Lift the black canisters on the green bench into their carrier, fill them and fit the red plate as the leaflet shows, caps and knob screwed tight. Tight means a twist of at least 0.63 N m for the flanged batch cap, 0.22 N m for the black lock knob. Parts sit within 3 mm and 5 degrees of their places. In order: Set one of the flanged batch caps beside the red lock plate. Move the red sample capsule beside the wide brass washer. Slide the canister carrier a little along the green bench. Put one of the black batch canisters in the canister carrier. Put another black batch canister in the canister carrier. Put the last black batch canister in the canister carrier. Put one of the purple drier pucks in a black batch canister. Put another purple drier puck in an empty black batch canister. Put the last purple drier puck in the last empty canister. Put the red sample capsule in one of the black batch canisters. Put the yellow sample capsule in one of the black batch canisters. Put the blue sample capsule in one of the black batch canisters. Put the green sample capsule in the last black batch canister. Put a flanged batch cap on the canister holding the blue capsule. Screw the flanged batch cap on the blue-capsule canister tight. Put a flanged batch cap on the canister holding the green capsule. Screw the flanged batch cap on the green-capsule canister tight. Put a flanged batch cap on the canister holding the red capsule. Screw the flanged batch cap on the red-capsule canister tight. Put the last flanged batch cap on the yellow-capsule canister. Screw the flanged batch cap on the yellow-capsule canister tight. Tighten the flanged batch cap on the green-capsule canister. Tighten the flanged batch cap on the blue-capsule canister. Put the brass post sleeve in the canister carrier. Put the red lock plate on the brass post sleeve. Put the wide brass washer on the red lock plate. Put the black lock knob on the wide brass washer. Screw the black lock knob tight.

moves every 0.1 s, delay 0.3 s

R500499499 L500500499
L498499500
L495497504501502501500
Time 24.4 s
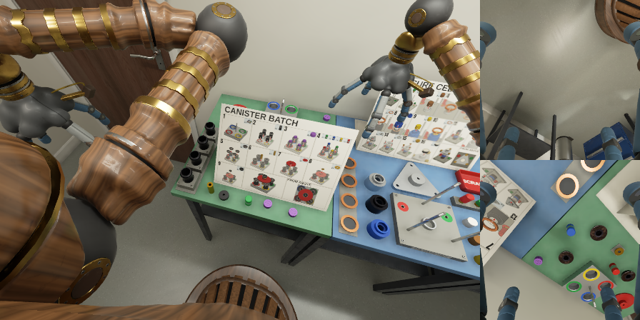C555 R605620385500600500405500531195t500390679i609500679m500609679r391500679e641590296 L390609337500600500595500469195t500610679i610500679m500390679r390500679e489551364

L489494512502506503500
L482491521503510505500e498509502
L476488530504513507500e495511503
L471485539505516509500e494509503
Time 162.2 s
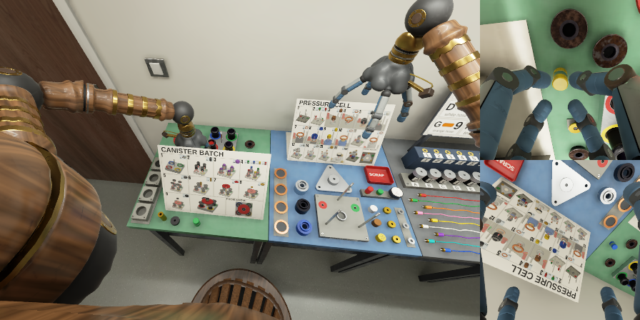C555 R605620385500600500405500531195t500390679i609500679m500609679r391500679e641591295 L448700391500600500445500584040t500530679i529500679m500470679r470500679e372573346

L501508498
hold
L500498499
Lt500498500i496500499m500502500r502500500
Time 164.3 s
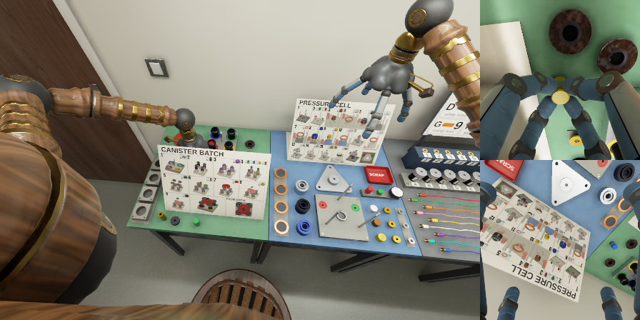C555 R605620385500600500405500531195t500390679i609500679m500609679r391500679e641591295 L448705391500600500445500584020t500519678i518500678m500480678r480500679e373576346

L532464517499507501500
L538470521499508501500
L542476523500508500500
L543481524500508500500i485499492m499513493r515502492
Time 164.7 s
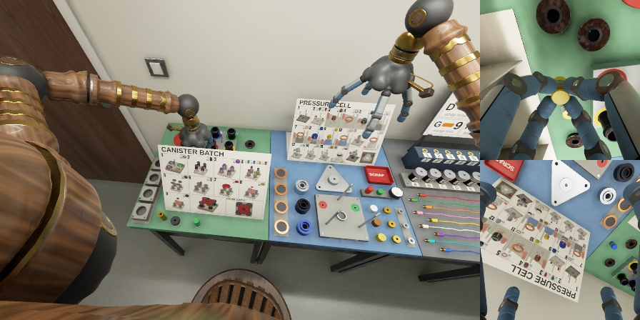C555 R605620385500600500405500531195t500390679i609500679m500609679r391500679e641591296 L457689397500600501452499588019t500519678i518500678m500480678r480500679e378567351

L543488523500508500500e541504523
L541496522500507500500e542507521
L531506517501505500500e535511516
L519512509501503499500e524514510
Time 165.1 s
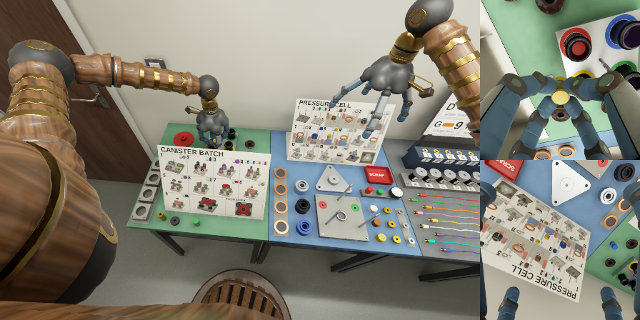C555 R605620385500600500405500531195t500390679i609500679m500609679r391500679e641591295 L476681407500600500464500593020t500519678i518500678m500480678r480500679e393566361

L507508503
L501501500
hold
hold
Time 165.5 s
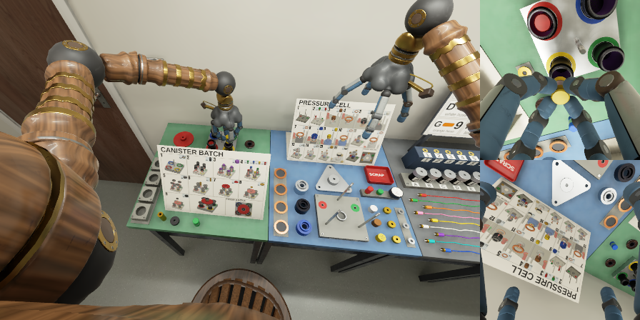C555 R605620384500600500405500531195t500390679i609500679m500609679r391500679e641591295 L485685413500600500469500595020t500519678i518500678m500480678r480500679e403569365

hold
hold
L499509500
L498518500
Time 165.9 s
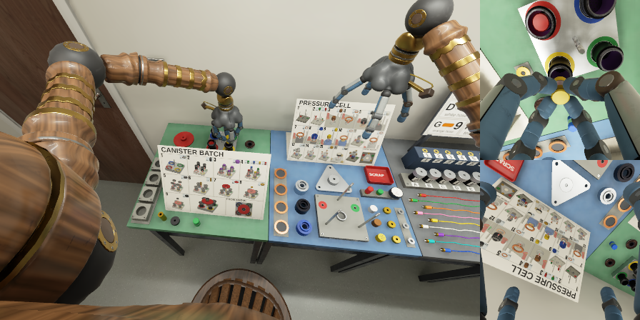C555 R605620385500600500405500531195t500390679i609500679m500609679r391500679e641591295 L486685413500600500469500595020t500519678i518500678m500480678r480500679e403569365

L498520499
L499516499
L500509499
hold
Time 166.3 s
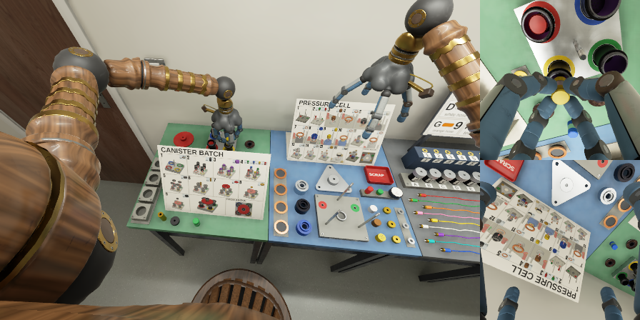C555 R605620385500600500405500531195t500390679i609500679m500609679r391500679e641591295 L485691413500600500469500595020t500519678i518500678m500480678r480500679e404574365

hold
Lt500493497i489500495m500510495r512501494
Lt500498499i496500498m500503498r504500498
Lt500501500i501500500m500499500r499500500
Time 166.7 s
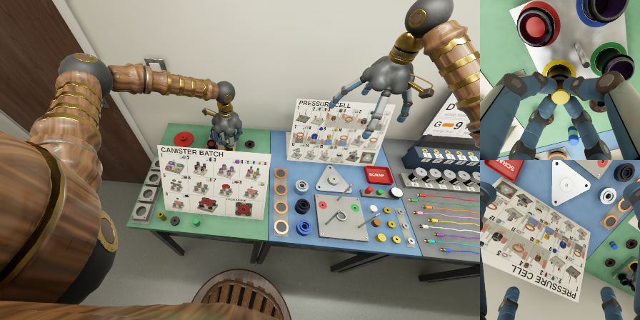C555 R605620385500600500405500531195t500390679i609500679m500609679r391500679e641591295 L485694413500600500469500595020t500519678i518500678m500480678r480500679e404576365

Li501500500m500499500r499500500
Lt500502500i502500500m500498500r499500500
Lt500502500i503500500m500498500r498500500
Lt500503500i504500500m500497500r497500500
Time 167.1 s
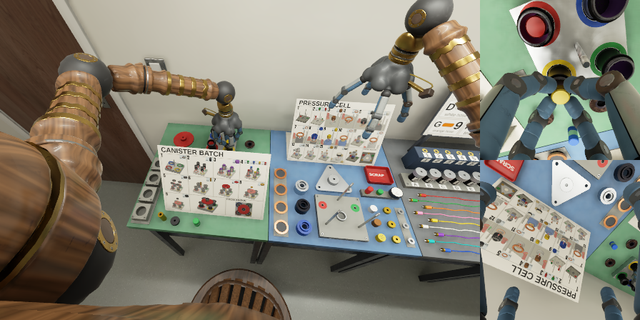C555 R605620385500600500405500531195t500390679i609500679m500609679r391500679e641591295 L485694413500600500469500595023t500521679i520500679m500479679r478500679e404576365

hold
Li503500500m500498500
Lt500501500
Lt500503500i504500500m500497500r498500499
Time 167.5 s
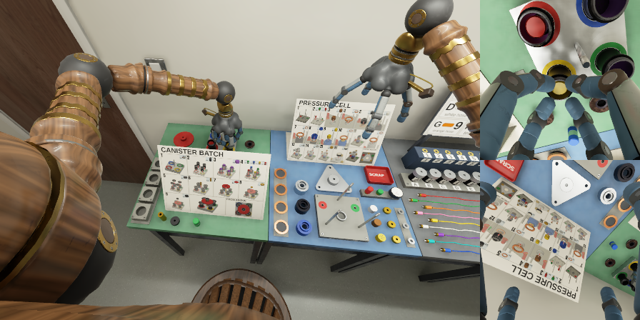C555 R605620385500600500405500531195t500390679i609500679m500609679r391500679e641591295 L485694413500600500469500595028t500524679i523500678m500476678r475500679e404576365

L500496499t500505500i505500500m500495500r496500499
L500494499r496500500
L499492499
L499491498e505495503
L500494498e504495502
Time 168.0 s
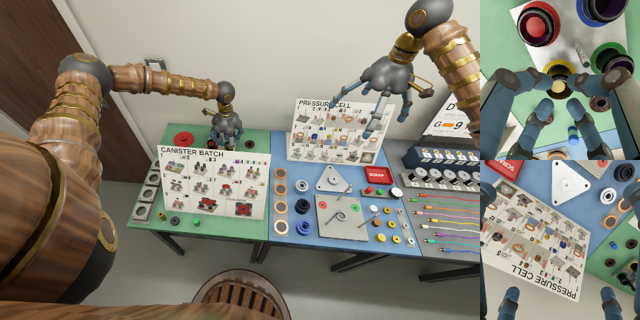C555 R605620385500600500405500531195t500390679i609500679m500609679r391500679e641591295 L485693413500600500469500595036t500528679i528500678m500472678r472500678e404575365

Le505501502
hold
hold
L502501491
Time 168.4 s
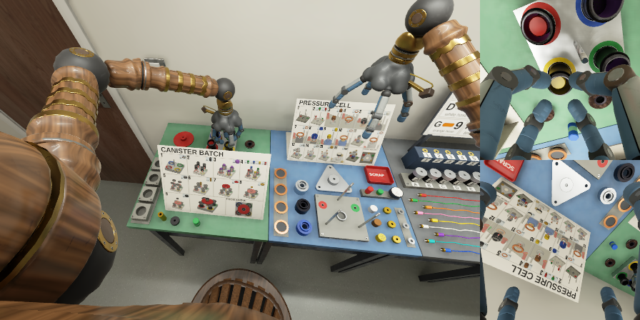C555 R605620385500600500405500531195t500390679i609500679m500609679r391500679e641591295 L485690413500600500469500595039t500529679i529500678m500470678r471500679e404573365

L505503483
L506504481500500501500
L505504484
L503508490
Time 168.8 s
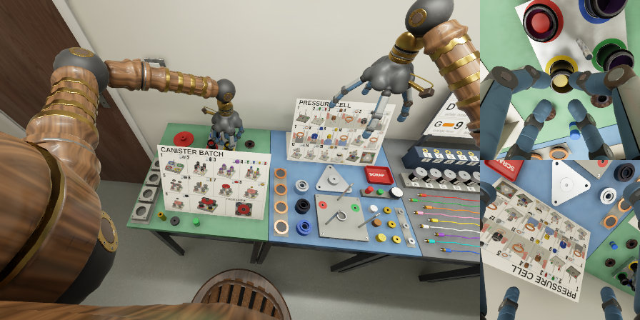C555 R605620385500600500405500531195t500390679i609500679m500609679r391500679e641591295 L486691410500600500469500595039t500529679i529500678m500470678r471500679e403573365

L501511496
L500509498
L500504499
L500501499
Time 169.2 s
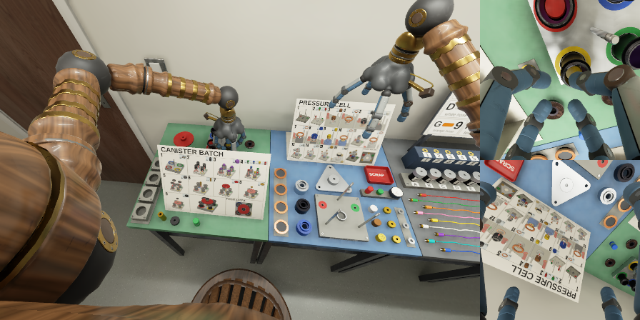C555 R605620385500600500405500531195t500390679i609500679m500609679r391500679e641591295 L487695406499600500469500595039t500529679i529500678m500470678r471500679e404575365

Lt500501501
L501500500t500502501
L502500501
Lt500502501
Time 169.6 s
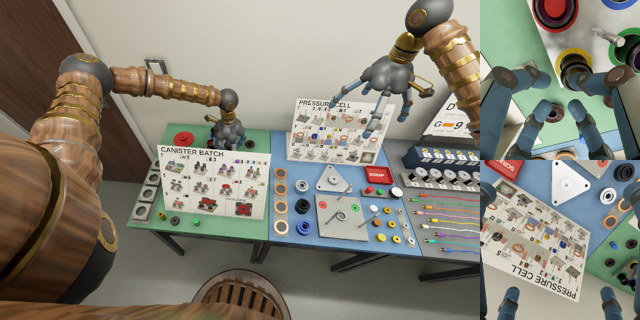C555 R605620385500600500405500531195t500390679i609500679m500609679r391500679e641591295 L487696406499600500469499595039t500529678i529500678m500470678r471500679e404576365

L501500500
L501499499t500503502
L501496499
L500490499
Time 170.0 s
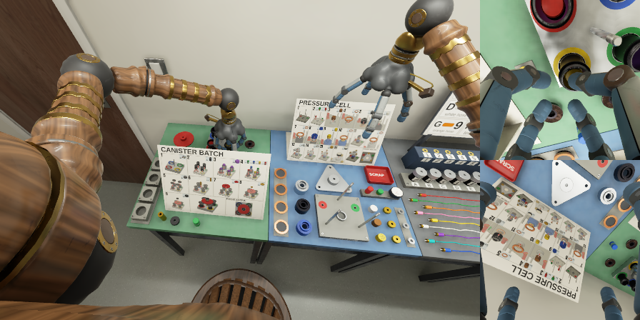C555 R605620385500600500405500531195t500390679i609500679m500609679r391500679e641591295 L488696406499600500469499595038t500528678i529500678m500470678r471500679e405576365

L499485501e501492501
L495486512t500499499e503492502
L491490521
L493495515
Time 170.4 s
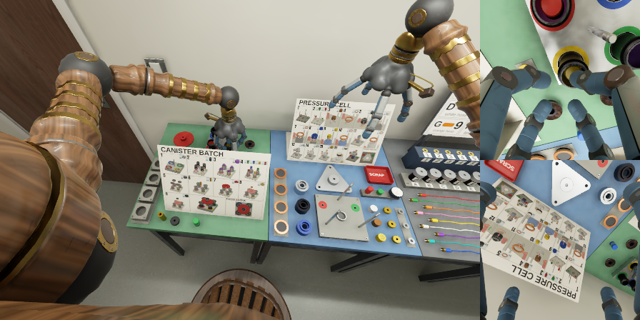C555 R605620385500600500405500531195t500390679i609500679m500609679r391500679e641591295 L488693407499600500469500595041t500531680i529500678m500470678r471500679e404574365

L497497505
hold
hold
L513494495500501500500
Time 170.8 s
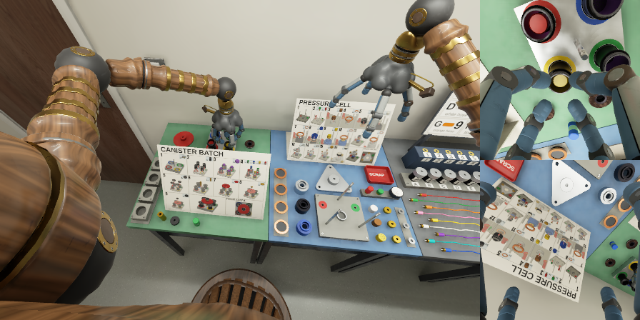C555 R605620385500600500405500531195t500390679i609500679m500609679r391500679e641590295 L485690413500600500469500595040t500530679i529500678m500470678r471500679e404572365

L527489492500502500500
L540491488500503500500e530499510
L547496486501504500500e537503511
L550500485501504500500e542507511
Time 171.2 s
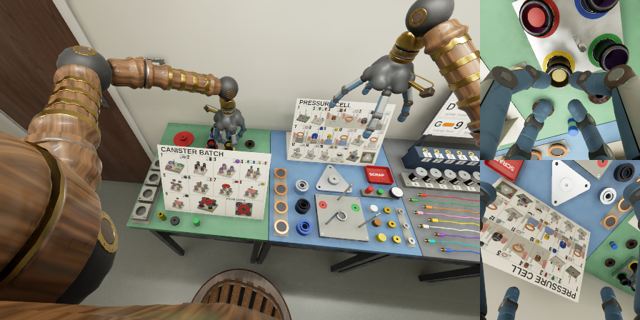C555 R605620385500600500405500531195t500390679i609500679m500609679r391500679e641590295 L491687411500600500470500595040t500530679i529500678m500470678r471500679e408572367

L550505485500504500500e543509509
L548510485500505499500e544516507
L543516486500504499500e541518504
L530522490501503499500
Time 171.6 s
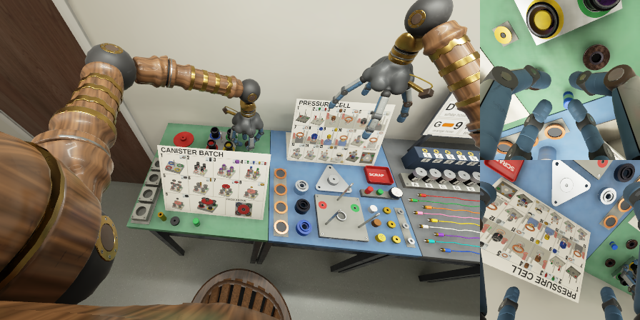C555 R605620385500600500405500531195t500390679i609500679m500609679r391500679e641591295 L512688406499600500476500597040t500530679i529500678m500470678r471500679e424573371

L517522494501502499500
L506514496
L501504498
hold
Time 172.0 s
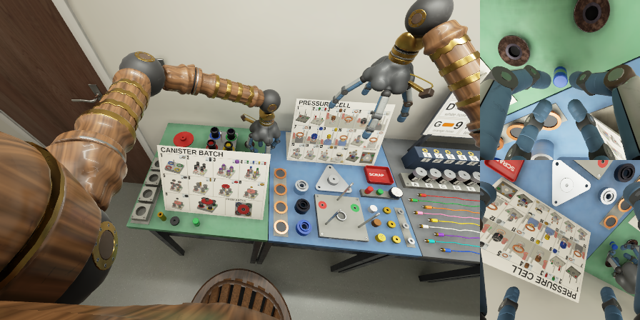C555 R605620385500600500405500531195t500390679i609500679m500609679r391500679e640591295 L526697401500600500481500598040t500530679i529500678m500470678r471500679e437581372

hold
hold
hold
L498499499
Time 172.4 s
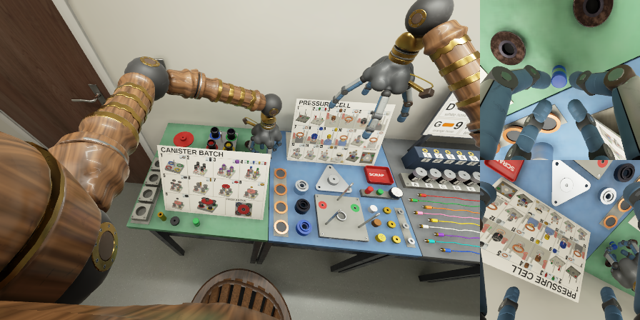C555 R605620385500600500405500531195t500390679i609500679m500609679r391500679e641591295 L527698401500600500481500598040t500530679i529500678m500470678r471500679e437582371

hold
hold
hold
L498509500500501501500
L498517500
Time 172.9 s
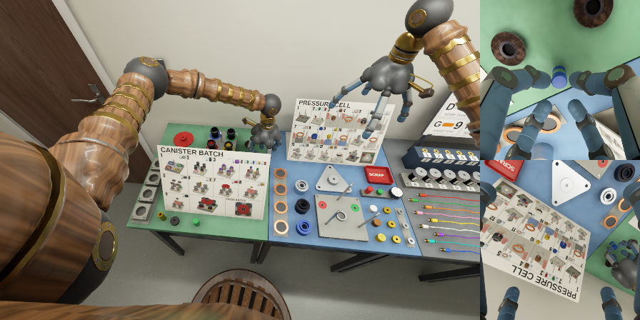C555 R605620385500600500405500531195t500390679i609500679m500609679r391500679e641591295 L527698401500600500481500598040t500530679i529500678m500470678r471500679e437582371

L499519499
L499515499
L499508499
L499501499
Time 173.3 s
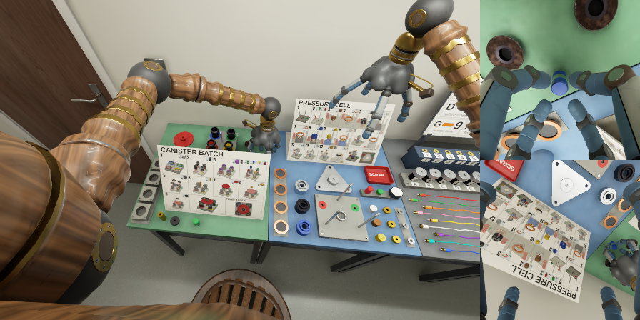C555 R605620385500600500405500531195t500390679i609500679m500609679r391500679e641591295 L527705401499600500482500598040t500530679i529500678m500470678r471500679e438586371

hold
Lt500497500i498500500m500502500r502500500
Lt500492500i492500500m500508500r508500500
Lt500488500i489500500m500511500r512500500
